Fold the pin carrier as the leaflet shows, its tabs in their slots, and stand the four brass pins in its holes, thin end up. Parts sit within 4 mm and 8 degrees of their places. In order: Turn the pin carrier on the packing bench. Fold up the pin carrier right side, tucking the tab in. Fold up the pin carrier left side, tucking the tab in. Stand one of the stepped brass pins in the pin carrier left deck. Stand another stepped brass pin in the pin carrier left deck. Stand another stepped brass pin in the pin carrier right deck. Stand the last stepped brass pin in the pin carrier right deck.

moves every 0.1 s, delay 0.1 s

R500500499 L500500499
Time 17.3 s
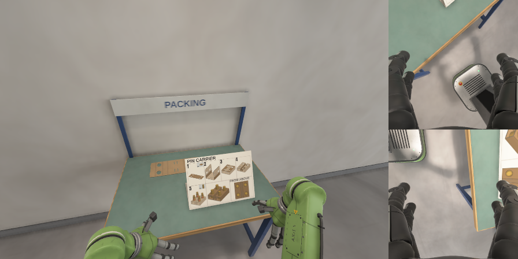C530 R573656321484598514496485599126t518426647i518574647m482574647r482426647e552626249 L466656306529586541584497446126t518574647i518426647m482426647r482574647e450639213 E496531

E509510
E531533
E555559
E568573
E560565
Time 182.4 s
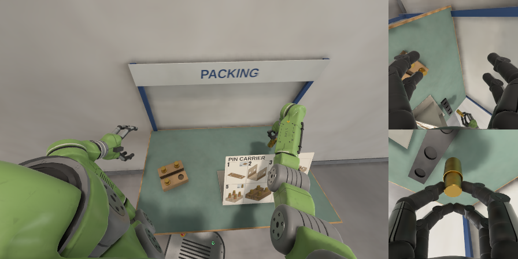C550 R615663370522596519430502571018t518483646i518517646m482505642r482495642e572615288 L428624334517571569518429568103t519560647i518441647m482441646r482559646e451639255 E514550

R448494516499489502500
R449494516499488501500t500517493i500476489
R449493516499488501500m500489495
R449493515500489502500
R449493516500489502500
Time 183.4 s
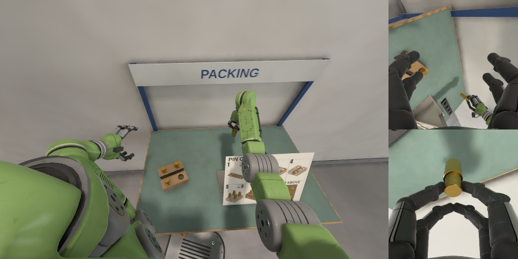C550 R560658387510597524407501536018t518483646i518517646m482506642r482495642e551610295 L428624334517571569518429568103t519560647i518441647m482441646r482559646e451639255 E514550

R457499474501489502500
R459502466501489501500
R460502464500489501500
R460502464500489501500
R459502464500489501500
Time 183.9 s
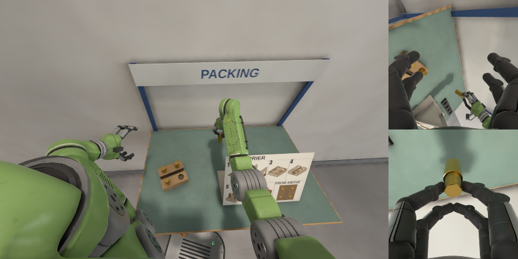C550 R536659373503596527401499515018t518483646i518517647m482506642r482495642e542622281 L428624334517571569517429568103t519560647i518441647m482441646r482559646e451639256 E514550

R460503464500489500500
R460503464500488500500
R460503464501488501500
R459502464501489501500
R460502464501489500500
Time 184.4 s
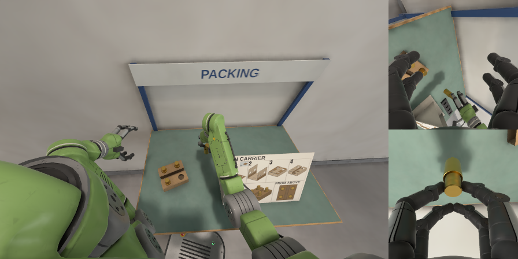C550 R513662354497596529400499493018t518483646i518517647m482506642r482495642e537630266 L428624335518571569517429568103t519560647i518441647m482441646r482559646e452639256 E514550

R460503464501489500500
R460503464501489501500
R460502464501488501500
R461504465502487500500
R464507467502486500500
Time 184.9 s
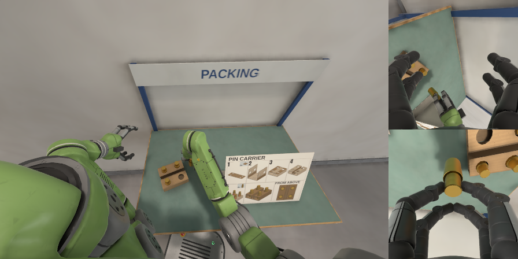C550 R490664335490595531404499472018t518483646i518517647m482506642r482495642e533635254 L428624335517571569517429568103t519560647i518441647m482441646r482559646e452639256 E514550

R472514474501490500500
R481520482501495501500
R491520490500498501500
R498516496
R501508499
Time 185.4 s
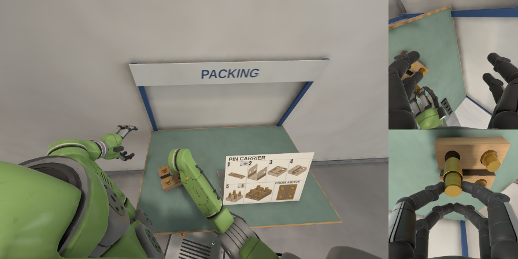C550 R479673326487594532408500460018t518483646i518517647m482506642r482495642e534638249 L429624335517571569517429568103t519560647i518441647m482441646r482559646e452639256 E514550

hold
R501498498
hold
hold
hold
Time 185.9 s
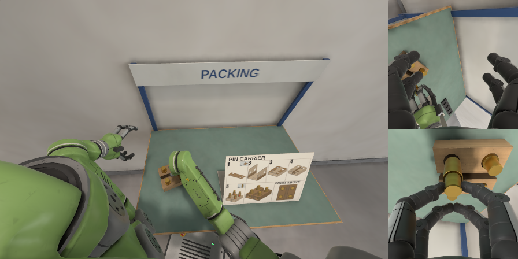C550 R479675325486594531408500460018t518483646i518517647m482506642r482495642e534638248 L428624335518571569517429568103t519560647i518441647m482441646r482559646e452639256 E514550

R502499499
R503499500
hold
hold
hold
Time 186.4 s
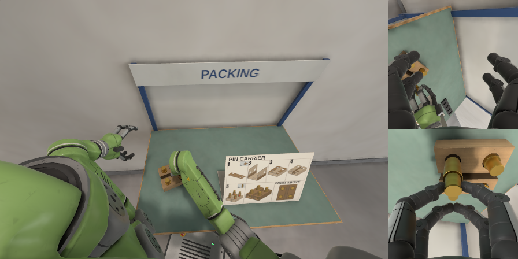C550 R479675326486594531408500460018t518483646i518517647m482506642r482495642e534638248 L428624335517571569518429568103t519560647i518441647m482441646r482559646e452639256 E514550

R501501498
R501504497
R501505497
R501505498
R501505499
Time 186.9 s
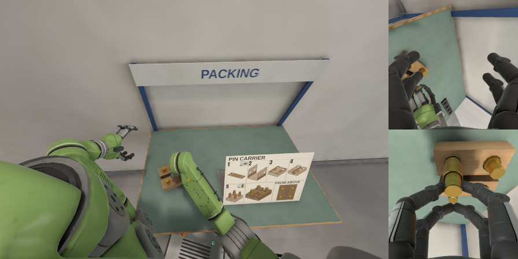C550 R479677325486594531408500460018t518483646i518517647m482506642r482495642e535639248 L428624335518571569517429568103t519560647i518441647m482441646r482559646e452639256 E514550

R501506499
R501509498
R501513497
R501514497
R502513498
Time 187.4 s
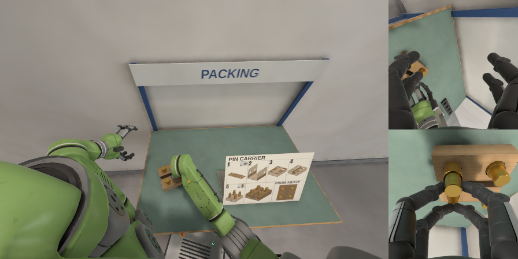C550 R479684325486594531408500460018t518483646i518517647m482506642r482495642e536640247 L428624335518571569517429568103t519560647i518441647m482441646r482559646e452639256 E514550

R501510498
R501507498t500512496i500482493m500493497r500507497
Rt500504499i500494498m500497499r500502499
Rt500499500i500501500m500501500r500499500
Rt500499500m500501500r500499500
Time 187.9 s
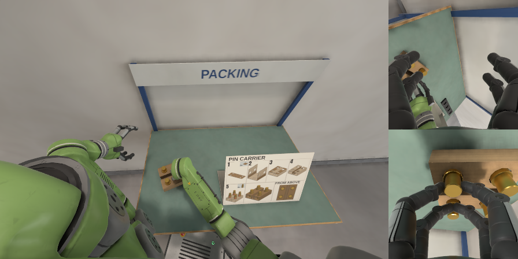C550 R479688325486594532408500460020t518482647i518518647m482506643r482493643e536641246 L428624335517571569517429568103t519560647i518441647m482441646r482559646e452639256 E514550

R501501498t500498500i500502500m500502500r500499500
Ri500502500m500502500r500498500
Rt500495500i500505500m500508501r500492501
Rt500493499i500507499m500514502r500485502
Rm500515503r500485503
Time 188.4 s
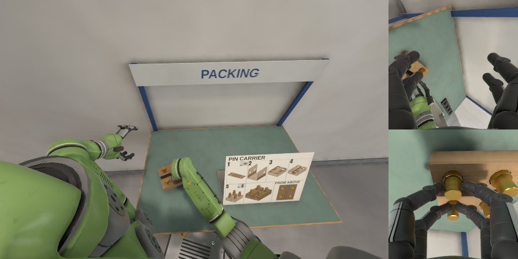C550 R479688325486594531408500460031t518476647i518523647m482514644r482486644e536641246 L428624335518571569517429568103t519560647i518441647m482441646r482559646e452639256 E514550

Ri500503500m500512503r500488503
hold
Rm500504501
Rr500498500
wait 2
R501495499
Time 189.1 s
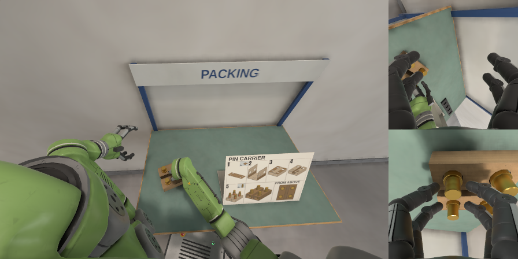C550 R479688325486594531408500460037t518473646i518527647m482526647r482474647e536641246 L428624335518571569517429568103t519560647i518441647m482441646r482559646e452639256 E514550

R501491499
R501487499
R501482498m500501500
R502475495
R503470492t500497501i500503500m500504500r500497500
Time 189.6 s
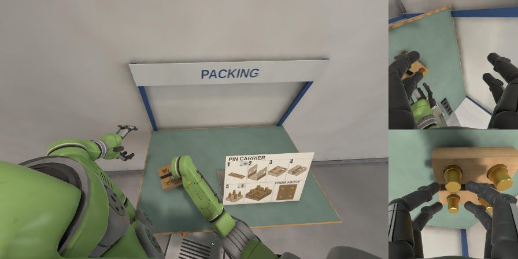C550 R479683325486594531408500460037t518473646i518526647m482526647r482474646e535640247 L428624335518571569517429568103t519560647i518441647m482441646r482559646e452639256 E514550

R504472486i500504500r500496500
R505476480i500503500r500497500
R507479476t500496500i500505500m500504500r500495500
R508481474t500498500i500502500m500502500r500498500
R508483473t500494500i500506500m500506500r500494500
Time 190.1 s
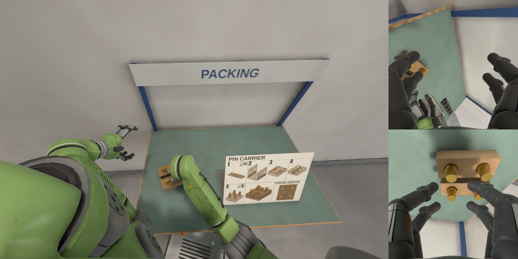C550 R482669317486594532408500460044t518470647i518530647m482530647r482470647e537639243 L428624335518571569517429568103t519560647i518441647m482441646r482559646e452639256 E514550

R507483474t500498500i500502500m500502500r500498500
R507483475t500494500i500507500m500507500r500493500
R507485478t500498500i500502500m500502500r500498500
R505489483t500495500i500505500m500505500r500495500
R503493488
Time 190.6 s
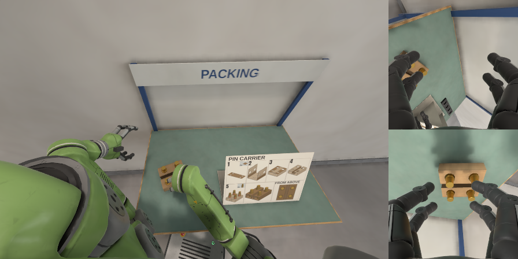C550 R485659303486594532408500460057t518464647i518536647m482536647r482464647e543638236 L428624335518571569517429568103t519560647i518441647m482441646r482559646e451639256 E514550

R502497494r500497500
hold
hold
hold
hold
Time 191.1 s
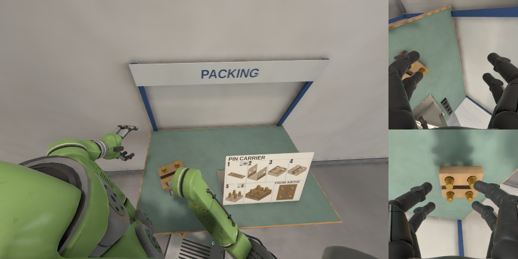C550 R486658301486594531408500460062t518461647i518539647m482539647r482461647e543637235 L428624335517571569517429568103t519560647i518441647m482441646r482559646e452639256 E514550

hold
hold
hold
hold
hold
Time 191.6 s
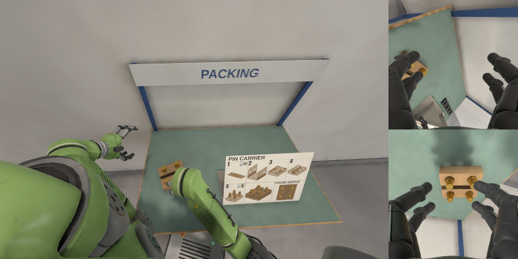C550 R486658301486594531408500460062t518461647i518539647m482539647r482461647e543637235 L428624335517571569517429568103t519560647i518441647m482441646r482559646e451639256 E514550

hold
hold
hold
hold
hold
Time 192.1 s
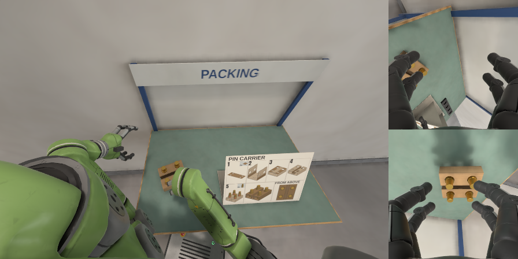C550 R486658301486594531408500460062t518461647i518539647m482539647r482461647e543637235 L428624335517571569517429568103t519560647i518441647m482441646r482559646e451639256 E514550

done
